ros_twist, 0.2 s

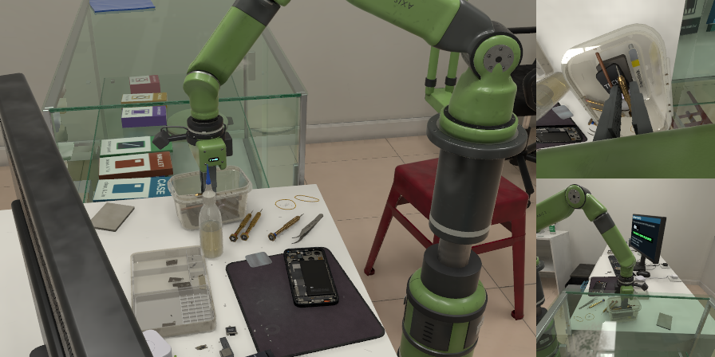R 468 -88 37, 0 0 -100, 15 -99 0, 15. Camera 527 922 652, -15 -86 -49, -99 17 0

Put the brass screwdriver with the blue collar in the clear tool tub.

twist: {linear: {x: -0.005, y: 0.002, z: 0.119}, angular: {x: 0.00, y: 0.00, z: 0.04}}
gripper: {position: 0.030}
